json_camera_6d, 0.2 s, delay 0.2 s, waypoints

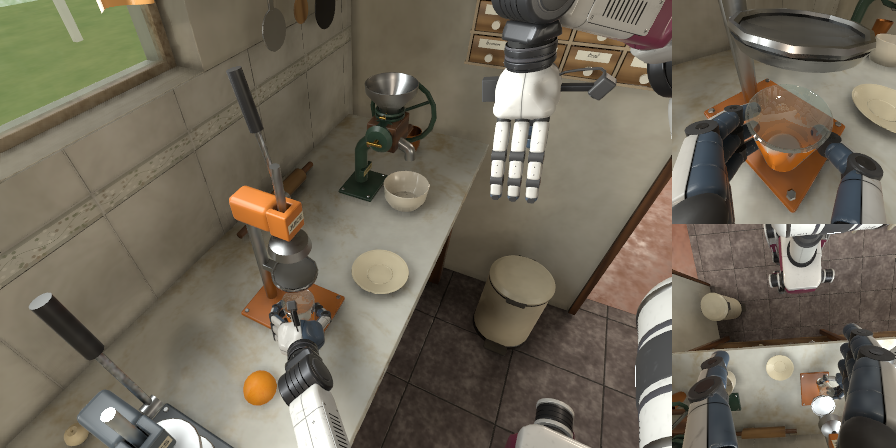R 284 -93 577, 24 77 59, -48 62 -62, 126, tips 0 -75 145, 23 74 147, 0 74 147, -23 74 147. L -84 200 867, -14 -30 94, 98 -16 9, 59, tips 0 41 145, 23 -35 147, 0 -36 146, -23 -34 146. Camera 804, -5 -72 -69
{"right": {"position": [0.284, -0.093, 0.577], "rotation": [0.845, 0.137, -0.517, -0.480, 0.619, -0.621], "gripper": 0.126, "thumb": [0.000, -0.075, 0.145], "index": [0.023, 0.074, 0.147], "middle": [0.000, 0.074, 0.147], "ring": [-0.023, 0.074, 0.147]}, "left": {"position": [-0.084, 0.200, 0.867], "rotation": [-0.124, -0.940, -0.319, 0.982, -0.162, 0.095], "gripper": 0.059, "thumb": [0.000, 0.041, 0.145], "index": [0.023, -0.035, 0.147], "middle": [0.000, -0.036, 0.146], "ring": [-0.023, -0.034, 0.146]}}

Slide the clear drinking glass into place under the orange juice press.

{"right": {"position": [0.284, -0.092, 0.577], "rotation": [0.845, 0.137, -0.517, -0.480, 0.619, -0.621], "gripper": 0.126, "thumb": [0.000, -0.075, 0.145], "index": [0.023, 0.074, 0.147], "middle": [0.000, 0.074, 0.147], "ring": [-0.023, 0.074, 0.147]}, "left": {"position": [-0.085, 0.179, 0.882], "rotation": [-0.133, -0.941, -0.310, 0.981, -0.171, 0.097], "gripper": 0.045, "thumb": [0.000, 0.026, 0.143], "index": [0.023, -0.024, 0.145], "middle": [0.000, -0.026, 0.145], "ring": [-0.023, -0.025, 0.145]}}
